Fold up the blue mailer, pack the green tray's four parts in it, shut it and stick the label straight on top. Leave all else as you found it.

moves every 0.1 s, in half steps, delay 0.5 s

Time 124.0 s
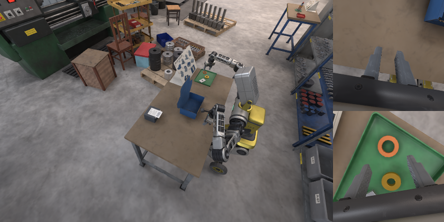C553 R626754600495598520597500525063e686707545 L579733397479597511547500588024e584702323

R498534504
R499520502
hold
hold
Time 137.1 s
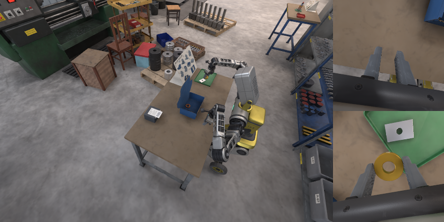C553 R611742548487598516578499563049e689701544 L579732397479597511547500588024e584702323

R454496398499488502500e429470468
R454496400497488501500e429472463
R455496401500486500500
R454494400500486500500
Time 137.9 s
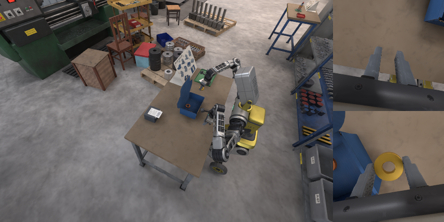C553 R591741503484598513564500576049e661687534 L579732397479597511547500588024e584702323

R462528416498488499500e442508443
R477564447499490502500e457522469
R491592481499492502500e469534496
R497596497e478538506
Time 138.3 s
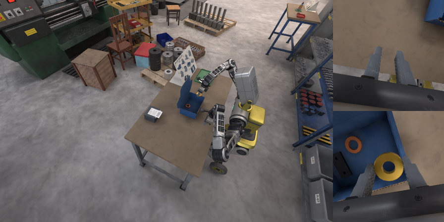C553 R581741481483598512557500582049e645683521 L579733397479597511547500588024e584702323

R499586502500496500500e481536505
R502564501e486526503
R502540501e491516501
R502520501
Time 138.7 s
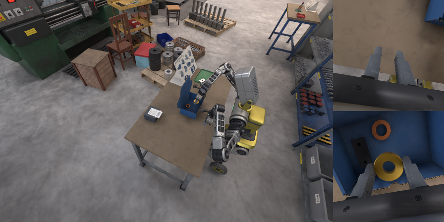C553 R574748463482598511550500587049e633685510 L579733397479597511547500588024e584702323

hold
R500498500
hold
R500500500500500500514
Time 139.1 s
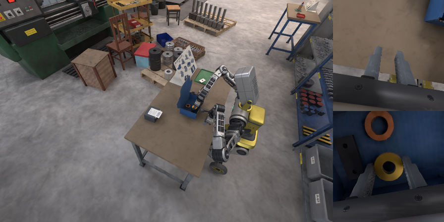C553 R573766463482598510547500588049e628692510 L579732397479597511547500588024e584702323

R500500500500500500511
hold
hold
R500492500
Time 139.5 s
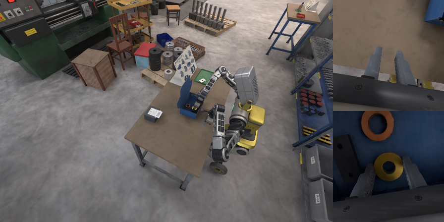C553 R574769463482598510547500588049e628694511 L579733397479597511547500588024e584702323

R500454500
R500412500
R501394498500494500500e525458498
R502396505499486497503e526462500
R516420535501478494500e537478526
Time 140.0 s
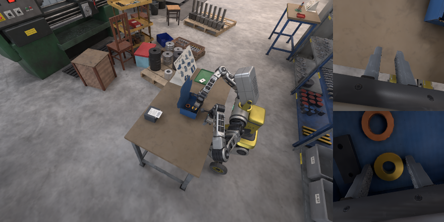C553 R574769463482598510547500588060e628694511 L579733397479597511547500588024e584702323

R527448568501472494500e548496551
R536474589501468494500e556512567
R540492595501470494500e562520570
R540502600501472494500e564524564
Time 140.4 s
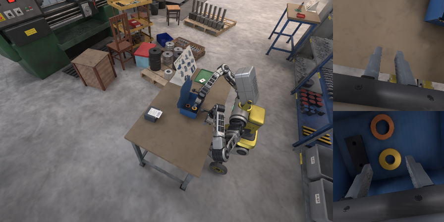C553 R574753463481598509545500589060e632688511 L579732397479597511547500588024e584702323

R539504602501470492500e564528558
R540502600501470492500e563528551
R540502600501470494500e564528545
R540502600502470494500
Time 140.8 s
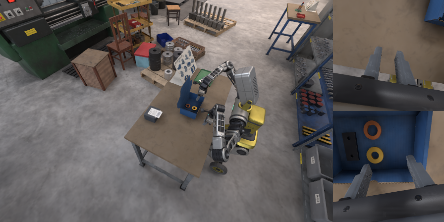C553 R579740475484599506526499597063e642686520 L579733397479597511547500588024e584702323

R539504602502472494500
R539504602501472494500
R537506601501470494500
R537508601502470494500e539520515
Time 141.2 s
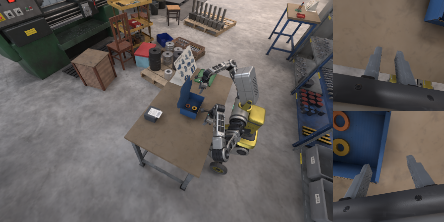C553 R587740498488599503504498600063e656692534 L579733397479597511547500588024e584702323

R537510601502470494500e537516511
R537512601501470494500e531516509
R536516600501472494500
R534522599502474494500
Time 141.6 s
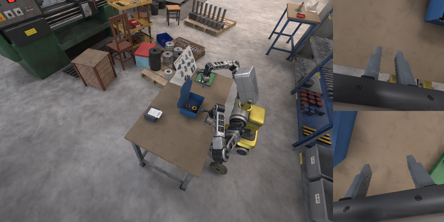C553 R596741520491600500482498598063e669699541 L579733397479597511547500588024e584702323

R533530597502476494500
R532540594502482496500
R529544584502486496500
R517530551
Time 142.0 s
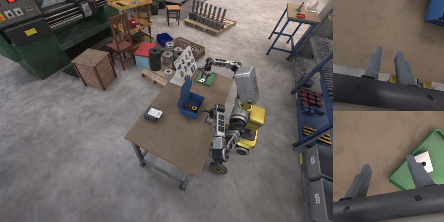C553 R604743542496600499460499591063e677703544 L579733397479597511547500588024e584702323

R504510517
hold
R498498499502500501500
R497504497
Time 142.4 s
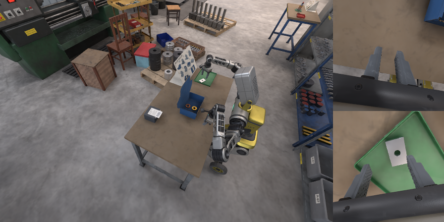C553 R612750564499600499445501583063e680708546 L579733397479597511547500588024e584702323

R489526489e498498499
R481550479
R482554481
R489548489
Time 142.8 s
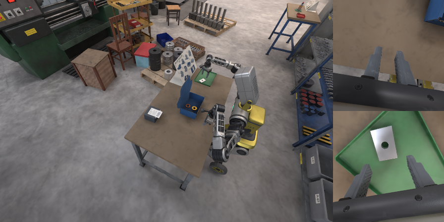C553 R614754571501600499442501581063e681710546 L579733397479597511547500588024e584702323

R495540496
R499534497
R501520498
R500508500
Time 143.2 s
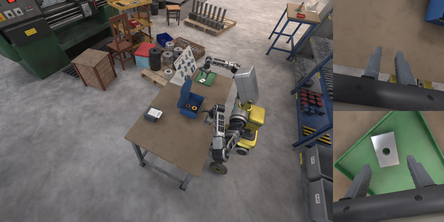C553 R612759568500600500442500581063e680710546 L579733397479597511547500588024e584702323

hold
R500498500500500500460
R500498500500500500460
R500500500500500500460
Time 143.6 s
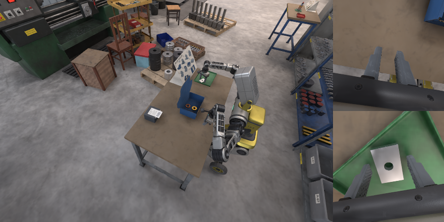C553 R610768567501600500442500581063e679714547 L579733397479597511547500588024e584702323

R500500500500500500490
R500500500500500500490
R500500500500500500490
hold
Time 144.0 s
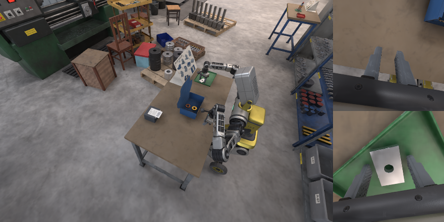C553 R610769567500600500442500581051e680714547 L579733397479597511547500588024e584702323

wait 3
R500472500
R500440500500502500500
R498410495499508502500
R497398488500514500500e491462492
R490408463500522500500e489460491
R481430433500528500500e489468491
R472460412500530500500e484474491
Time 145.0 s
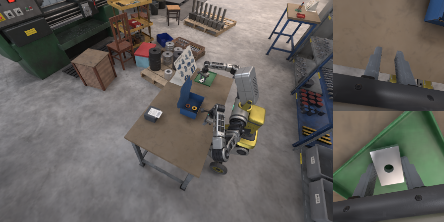C553 R611767567501600500442500581044e680713547 L579733397479597511547500588024e584702323

R466480401500532500500
R466490396498534499500
R466490396498532499500
R463492397500532500500
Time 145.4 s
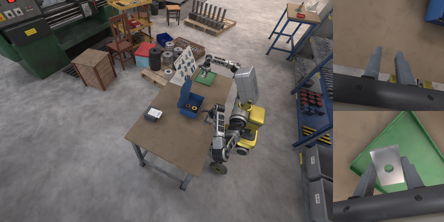C553 R609748563500600500451500587044e678706545 L579732397479597511547500588024e584702323

R461494397500532500500e454474480
R459496398498532499500e448470474
R456496399499534502500e443474469
R454498400499534502500e439478465
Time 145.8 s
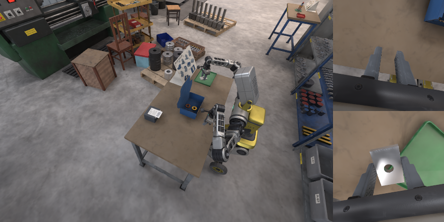C553 R603742542500600500474500596044e673702543 L579733397479597511547500588024e584702323

R450498403500532500500e433478458
R448498404500532500500e430478451
R449500405497532501500e434480446
R453514412499532502500
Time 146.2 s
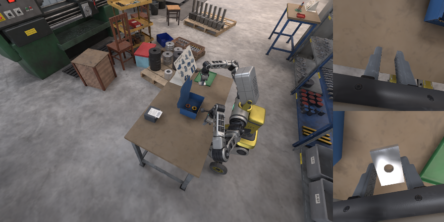C553 R593740516501600500501500600044e660695537 L579733397479597511547500588024e584702323

R457536423500530500500
R472568453500522500500
R487592484499514502500e478532500
R498594499499508502500e489534511
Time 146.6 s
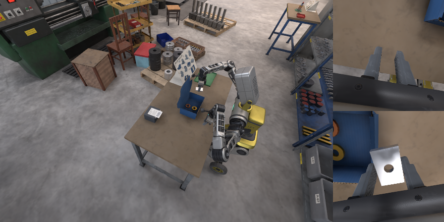C553 R584740497501600500522499597044e648691529 L579732397479597511547500588024e584702323

R502582501500504500500e492532509
R502560501500502500500e493524506
R502540501e496516505
R502518501
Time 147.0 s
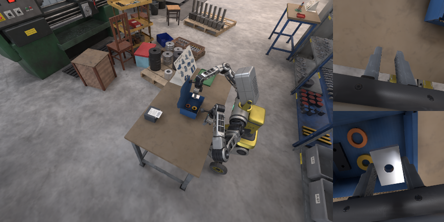C553 R575749481501600500543499590044e636692520 L579733397479597511547500588024e584702323

hold
hold
hold
hold
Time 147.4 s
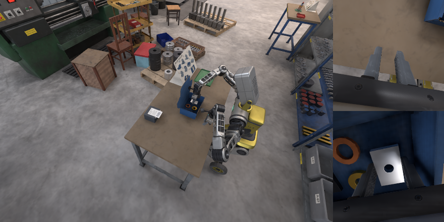C553 R575767481500600500547500588044e633699521 L579733397479597511547500588024e584702323

R500500500500500500515
R500500500500500500511
hold
hold
R500494500
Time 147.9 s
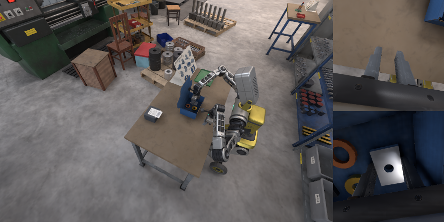C553 R575769481500600500547500589044e633700522 L579733397479597511547500588024e584702323

R500458500
R500420500
R503404499
R505406498500500500460e517458490
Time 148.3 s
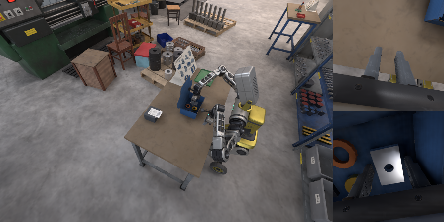C553 R575769481500600500547500589055e633700522 L579733397479597511547500588024e584702323

R516410503500496504460e529456497
R528420505500490511460e544462514
R543442512501484518486
R554466516501480522500
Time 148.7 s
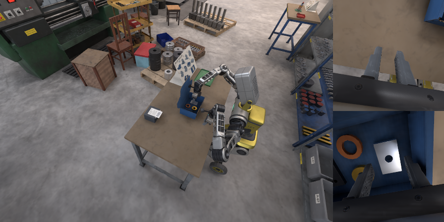C553 R575758481500600500547500589055e634697521 L579733397479597511547500588024e584702323

R558478516501478524500
R559480514502478525500
R560478512502478525500
R561480515501478524500
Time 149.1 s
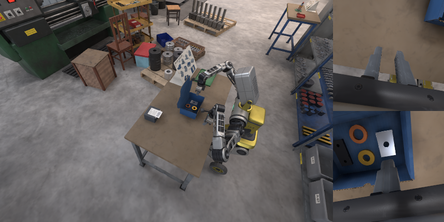C553 R580739482494600500542503591000e641688522 L579732397479597511547500588024e584702323

R561480515501478522500
R555480513501480522500
R534488508501488513500
R512498503
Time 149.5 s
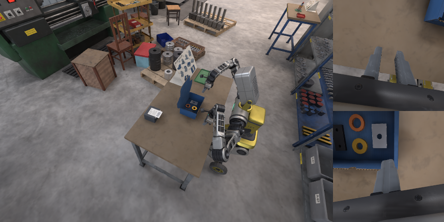C553 R593734485475597499525508597000e658687532 L579733397479597511547500588024e584702323

hold
hold
R487490514498486506534 L481498509504514506476
R476482527493472512500 L461498520510528513500
